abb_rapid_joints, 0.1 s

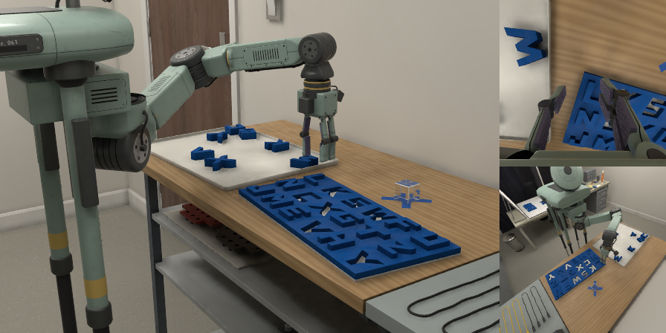R joints -41 108 76 103 69 98 -77, 677 -118 80, 0 -1 -100, 18 -98 1, 56. Torso joints 541. Base. Camera -226 -1324 517, 49 82 -30, 86 -52 -2
MoveAbsJ [-40.5,107.9,76.0,103.2,68.8,98.5,-77.1], vmax, fine, tool0;
g_MoveTo 56.1;
Set_torso [541.1];
Set_base [0.0,0.0,0.0];

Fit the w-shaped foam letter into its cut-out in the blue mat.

MoveAbsJ [-45.6,107.1,76.5,99.7,70.5,100.0,-71.9], vmax, fine, tool0;
